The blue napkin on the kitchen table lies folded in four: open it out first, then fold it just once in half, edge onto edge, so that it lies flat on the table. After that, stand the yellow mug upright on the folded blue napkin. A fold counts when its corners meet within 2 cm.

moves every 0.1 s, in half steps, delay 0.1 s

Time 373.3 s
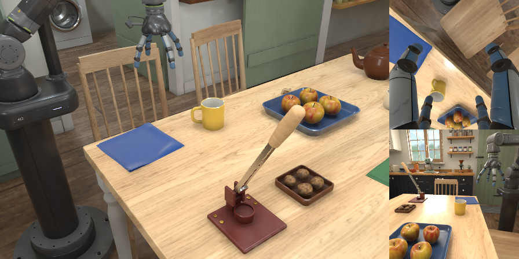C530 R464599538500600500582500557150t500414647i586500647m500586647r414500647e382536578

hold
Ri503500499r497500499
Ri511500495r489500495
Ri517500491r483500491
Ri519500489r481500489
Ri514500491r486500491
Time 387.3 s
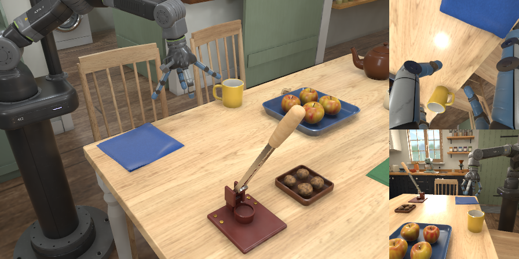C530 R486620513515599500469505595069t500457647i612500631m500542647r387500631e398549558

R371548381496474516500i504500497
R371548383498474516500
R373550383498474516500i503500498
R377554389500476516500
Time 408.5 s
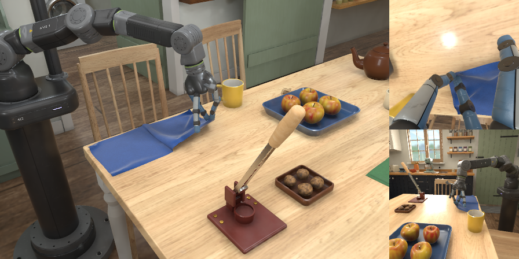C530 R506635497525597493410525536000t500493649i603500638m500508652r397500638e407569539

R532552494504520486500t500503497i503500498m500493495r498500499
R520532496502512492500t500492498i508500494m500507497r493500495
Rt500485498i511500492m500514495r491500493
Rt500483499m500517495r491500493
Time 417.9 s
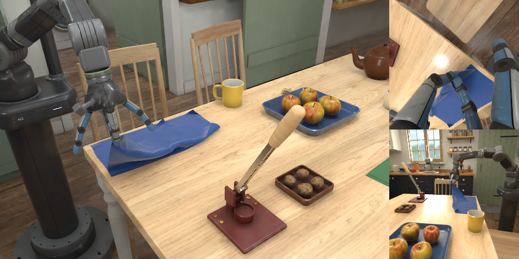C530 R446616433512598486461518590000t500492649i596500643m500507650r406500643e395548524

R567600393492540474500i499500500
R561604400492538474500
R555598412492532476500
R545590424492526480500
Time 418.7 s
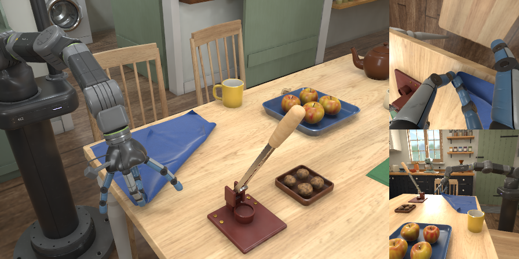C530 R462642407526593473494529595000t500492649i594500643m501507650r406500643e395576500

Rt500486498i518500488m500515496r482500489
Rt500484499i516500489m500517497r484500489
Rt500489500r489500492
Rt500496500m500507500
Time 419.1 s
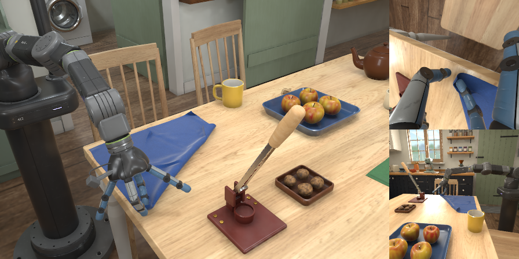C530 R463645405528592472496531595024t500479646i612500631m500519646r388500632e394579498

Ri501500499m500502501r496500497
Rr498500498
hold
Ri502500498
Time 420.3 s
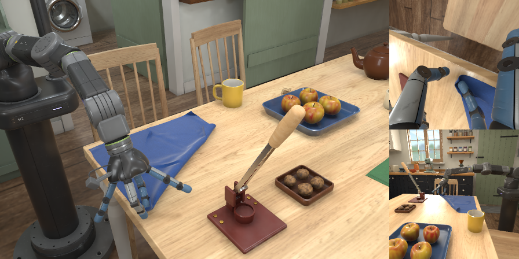C530 R464644403530590469497533594030t500477646i613500631m500523647r387500631e393580497

R508500460484500488500
R506500470
R504500482
hold
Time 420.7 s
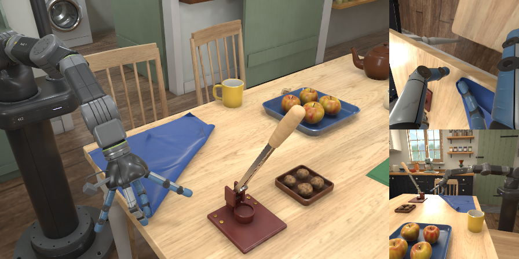C530 R465644397535586462499541591030t500477646i613500631m500523647r387500631e392581496

hold
hold
hold
R500466504
R500434516502498502500
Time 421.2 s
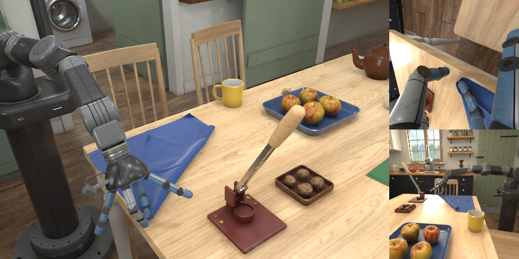C530 R465644396536585461499542591030t500477646i613500631m500523647r387500631e392581495

R498414546506490514500
R495418582512478526500
R489436618518466540500
R485454642524458548500
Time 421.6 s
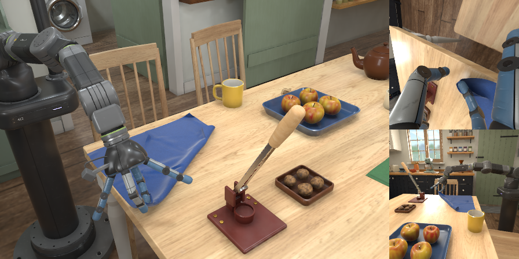C530 R465634400533587464494540592030t500477646i613500631m500523647r387500631e393575499

R483468658528452550500
R483476664530448550500
R483482666530446546500
R483488668530444540500
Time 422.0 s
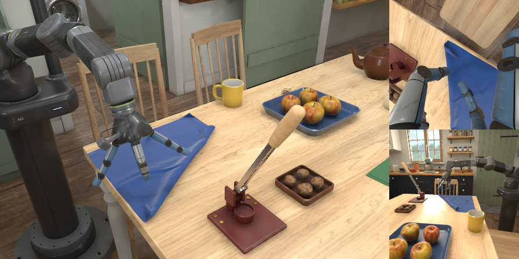C530 R463629422518597481466524591030t500477646i613500631m500523647r387500631e397568507

R483496668524442532500
R483506670518442524500
R483514672512440514500
R483522672506442508500
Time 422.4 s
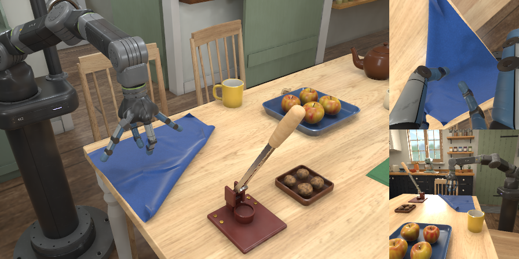C530 R460627447503600497439505579030t500477646i613500631m500523647r387500631e401561520

R483526670504442504500
R481528670502442504500
R481528666500442502500
R483528656500446502500
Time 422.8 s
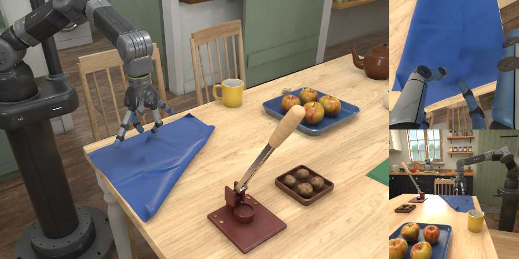C530 R458631472501600500418501558030t500477646i613500631m500523647r387500631e400551541

R487528616500460502500
R493526572500474502500
hold
hold
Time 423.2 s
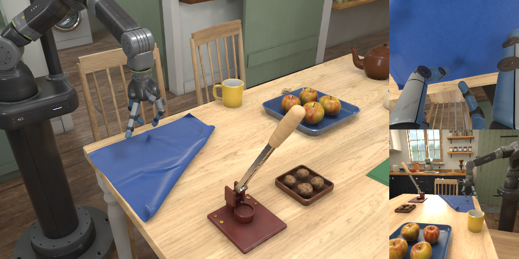C530 R456635492500600500407500537030t500477646i613500631m500523647r387500631e396545555

R500504504
hold
hold
hold
R500520490500502500500
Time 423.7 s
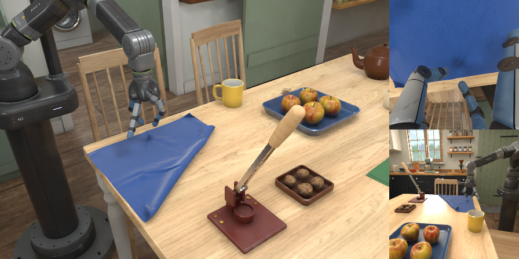C530 R456636493500600500406500534030t500477646i613500631m500523647r387500631e396545556

R498540480
R498556474500504500500
R498558474
R498550480
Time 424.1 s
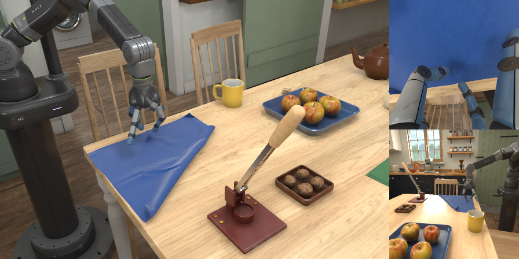C530 R456641491500600500406500535030t500477646i613500631m500523647r387500631e397547555

R498540488
R500526496
R500516498
hold
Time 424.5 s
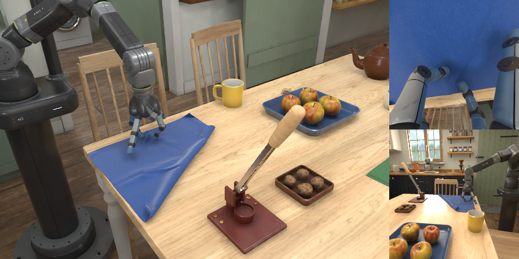C530 R456647489500600500407500536030t500477646i613500631m500523647r387500631e400550553

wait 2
R496504508
R492504518500502500500t500500501
R486504532
R480504546m499502501
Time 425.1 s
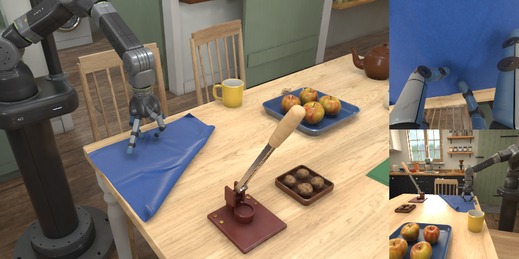C530 R455647489500600500407500536029t500477646i613500631m500522646r387500631e399550553

R476506554500504500500
R474506558
R476506552t500499500
R482506542502502502500
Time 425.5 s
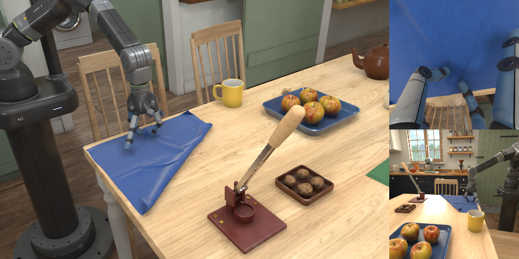C530 R453647496501600499407501538028t500478647i613500631m500522646r387500631e397546558

R488506528
R492504516t500499501m499503501
R496500510
R498496506
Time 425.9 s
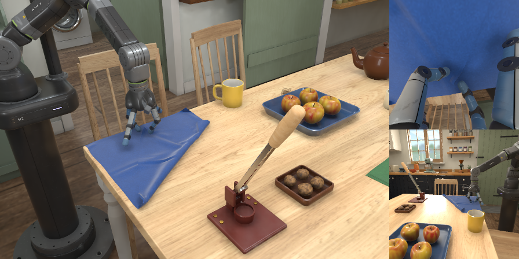C530 R451647501501600500408501539028t500477646i613500631m500522646r387500631e395544562

Rm500503501
Rm500501500
Rm500499500
Rt500504499i502500498m500496499r498500498
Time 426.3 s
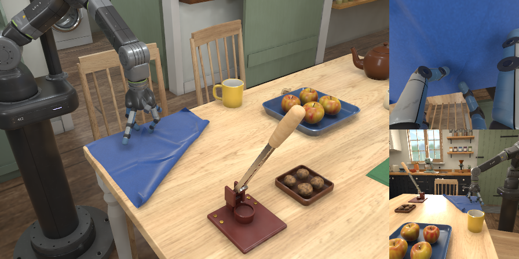C530 R450647501500600500408500539032t500476647i613500631m499525647r387500631e394544562

Rt500507499m501494499
Rm501494500
R498500500t500505500i502500498m500495500
Rt500505500m500495500
Rt500505500m500495500
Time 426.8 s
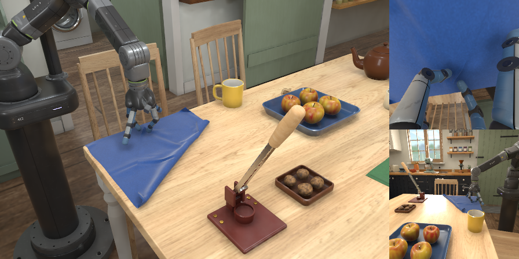C530 R450646501500600500408500539019t500483646i613500631m500519647r388500631e394544562

Rt500505500m500495500
Rt500505500m500495500
Rt500505500m500494500
Rt500505500m500494500
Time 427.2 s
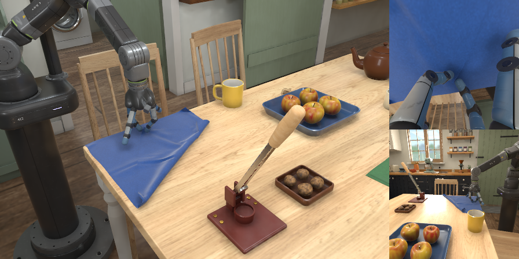C530 R450647501500600500408500539008t500489647i612500631m500513647r388500631e394544562

Rt500505500m500494500
Rt500505500m500494500
Rt500506499m500493499
Rt500507499m500491501
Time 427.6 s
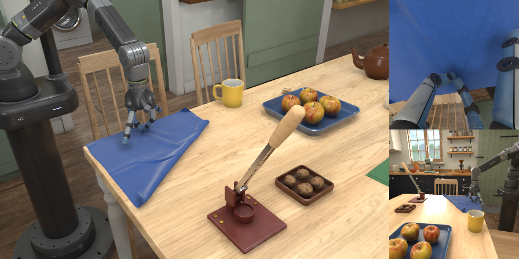C530 R450646501500600500408500539000t500493648i612500631m500509648r388500631e394544562

Rt500506497i502500498m500492496r498500498
Rt500510495i499500501m500489494r501500500
Ri498500502m500488494r502500502
Ri497500502m500488495r502500502
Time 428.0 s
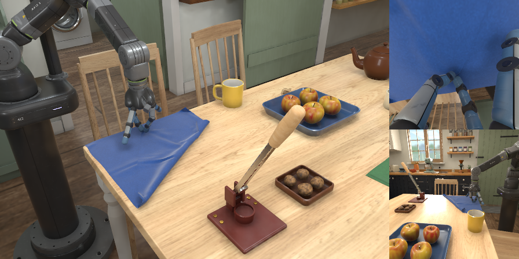C530 R450646501500600500408500539000t500493649i612500632m500508650r389500632e394544562

Rt500509496
Ri498500501
Ri496500503r501500501
Ri495500504
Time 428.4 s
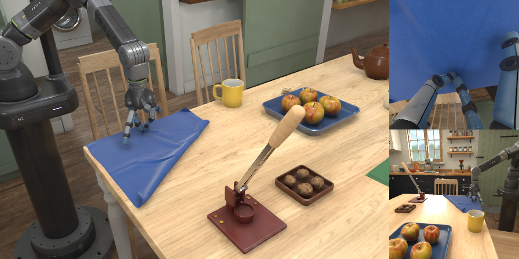C530 R450646501500600500408500539000t500493649i608500634m500508650r391500634e394544562

R498504500
Ri497500502
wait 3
R498504502
R498502502
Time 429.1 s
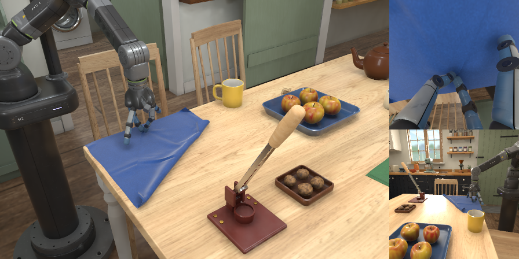C530 R450646501500600500408500539000t500493649i603500638m500507650r392500635e394544562

R500494500
R504482498
R508464496
R512452496
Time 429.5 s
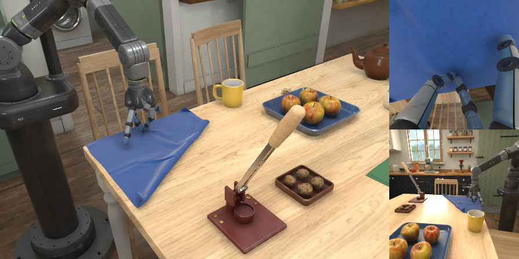C530 R450645501500600500408500539000t500493649i603500638m500507650r392500635e394544562

R510458496
hold
hold
hold
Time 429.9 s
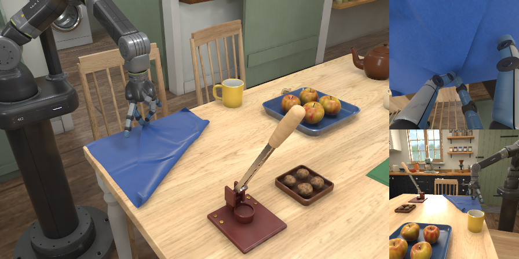C530 R452639501500600500408500539000t500493649i603500638m500507650r392500635e393542562

hold
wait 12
R528470486498500494500t500511494i499500500m500486493
R554440472496500488500t500512494i497500502m500485492r502500501
R580412455494500484500i495500503r503500502
